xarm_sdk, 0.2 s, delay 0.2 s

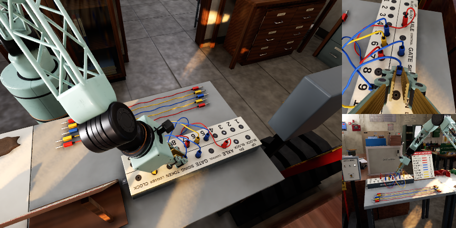R 520 -765 99, 54 -1 -84, -1 -100 0, 13. Base. Camera 362 -997 700, 27 56 -79, 93 -38 5
arm.set_servo_cartesian([519.9, -764.7, 99.3, 179.7, -32.7, -0.2])
arm.set_gripper_position(61)
base.move(0.0, 0.0, 0.0)

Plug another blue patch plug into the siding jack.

arm.set_servo_cartesian([519.0, -765.1, 100.7, 179.7, -32.7, -0.2])
arm.set_gripper_position(112)
